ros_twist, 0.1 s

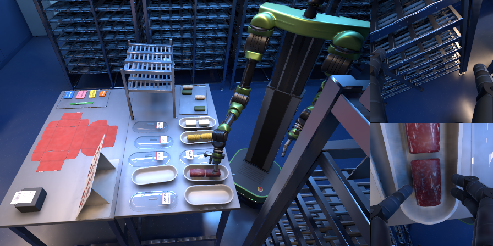R 618 -149 78, 7 -12 -99, -79 -61 2, 58, tips 0 -38 145, 12 37 147, -12 37 147. L 380 250 263, 73 46 -51, 32 -88 -34, 126, tips 0 75 145, 12 -74 147, -12 -74 147. Base. Camera 1411 204 1289, -58 -42 -69, -59 81 0

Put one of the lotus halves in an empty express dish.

right_twist: {linear: {x: -0.076, y: -0.194, z: 0.012}, angular: {x: 0.01, y: 0.00, z: 0.53}}
right_gripper: {position: 0.058}
right_thumb: {thumb_x: 0.000, thumb_y: 0.000, thumb_z: 0.000}
right_index: {index_x: 0.000, index_y: 0.000, index_z: 0.000}
right_middle: {middle_x: 0.000, middle_y: -0.001, middle_z: -0.010}
left_twist: {linear: {x: 0.000, y: 0.000, z: 0.000}, angular: {x: 0.00, y: 0.00, z: 0.00}}
left_gripper: {position: 0.126}
left_thumb: {thumb_x: 0.000, thumb_y: 0.000, thumb_z: 0.000}
left_index: {index_x: 0.000, index_y: 0.000, index_z: 0.000}
left_middle: {middle_x: 0.000, middle_y: 0.000, middle_z: 0.000}
cmd_vel: {linear: {x: 0.000, y: 0.000}, angular: {z: 0.00}}
